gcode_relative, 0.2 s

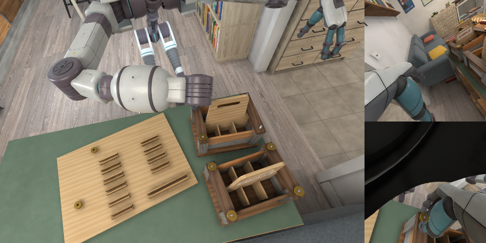R 672 4 912, -1 2 -100, -91 42 2, 21, tips 22 36 153, 34 77 154, 9 77 153. L 680 500 1045, 0 1 -100, -100 -1 0, 119, tips 21 14 152, 30 -130 154, 6 -130 154. Camera 1088 -155 1523, -49 11 -86, 34 94 -7

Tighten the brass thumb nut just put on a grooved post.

T1 G91 G1 X0.3 Y-0.9 Z-0.3 A-0.3 B-0.2 C-15.5 S2.9
T1 M100 (thumb) 1.9 14.0 -7.1
T1 M100 (index) -1.2 -7.8 -3.0
T1 M100 (middle) -0.3 -7.1 -3.3
T2 G91 G1 X0.2 Y-0.2 Z0.0
